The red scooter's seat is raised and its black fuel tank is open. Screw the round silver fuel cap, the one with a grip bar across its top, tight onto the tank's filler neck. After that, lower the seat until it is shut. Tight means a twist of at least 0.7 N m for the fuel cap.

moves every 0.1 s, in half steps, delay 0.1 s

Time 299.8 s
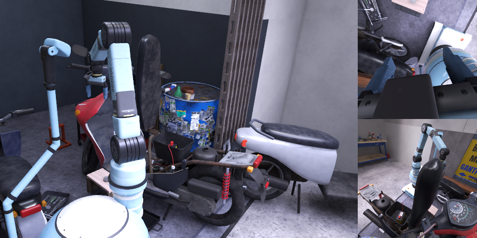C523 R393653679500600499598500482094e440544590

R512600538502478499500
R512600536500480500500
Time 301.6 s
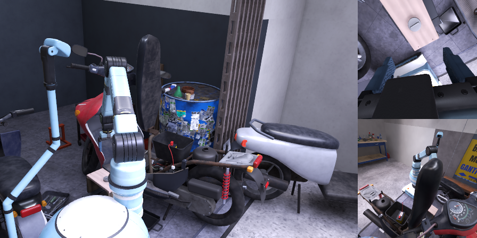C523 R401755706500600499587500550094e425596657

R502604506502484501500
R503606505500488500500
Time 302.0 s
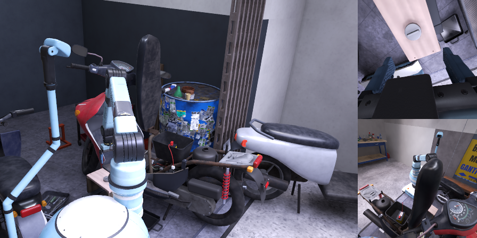C523 R401778707500600499580500559094e424615667

R501564502
R500542500
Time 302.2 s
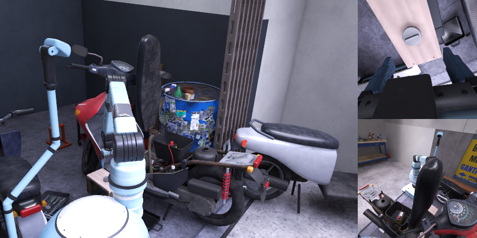C523 R401787708500600500579500561094e422624670

R500522500
hold
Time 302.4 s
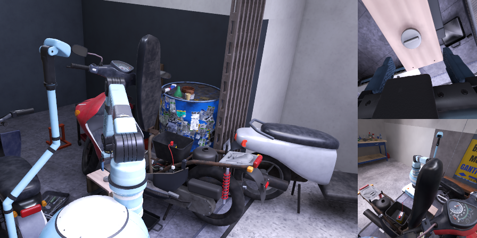C523 R402791708500600500579500561094e421628671

hold
hold
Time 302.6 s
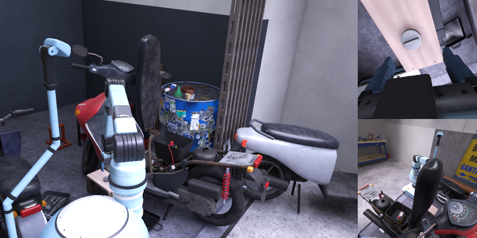C523 R401792708500600500579500561094e421630671

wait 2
R499494498
hold
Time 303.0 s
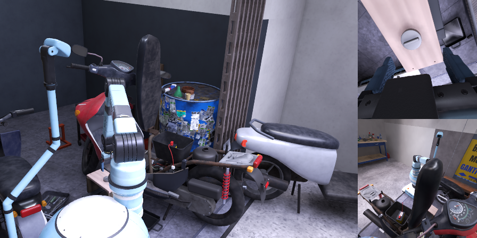C523 R401792708500600500579500561094e421629671

hold
hold
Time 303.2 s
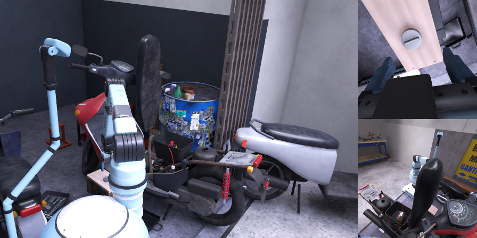C523 R401791708500600500579500561094e421629671

R496510499500500500487
R491524498500500500478
R487542497
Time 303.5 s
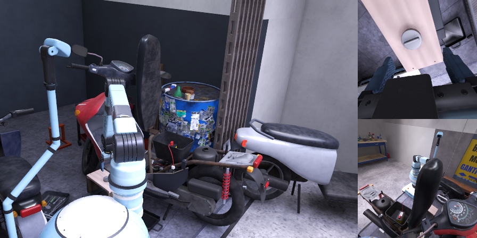C523 R401792708500600500579500561094e421630671

R484556496
R486566495
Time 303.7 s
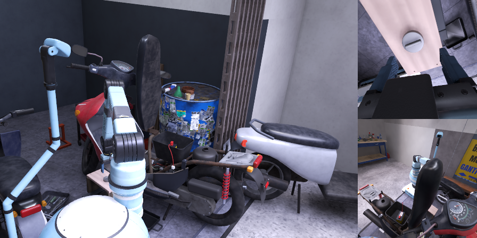C523 R400796708500600500579500561077e419634672

R489564499
R494552500
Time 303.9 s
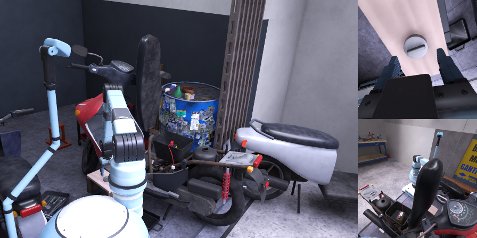C523 R398804707500600500579500561072e417641673

R498540499
R500526500
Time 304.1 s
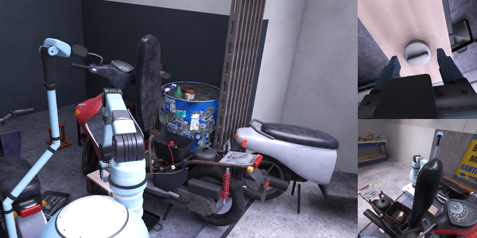C523 R397810707500600500579500561072e416647673

R500514500
R500504500
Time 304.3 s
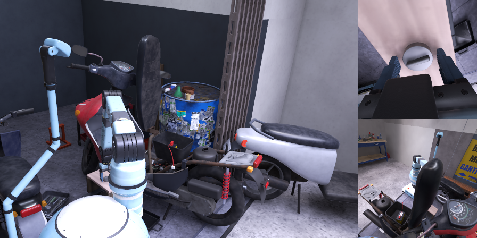C523 R397814707500600500579500561072e416650674

hold
hold
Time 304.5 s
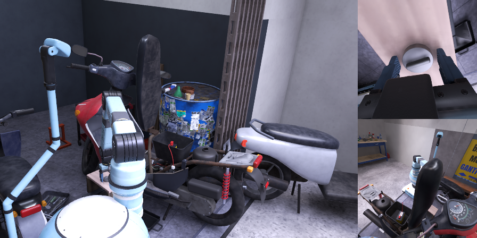C523 R397814707500600500579500561072e416651674

R500498500500500500460
R500498500500500500460
R499496498500500500460
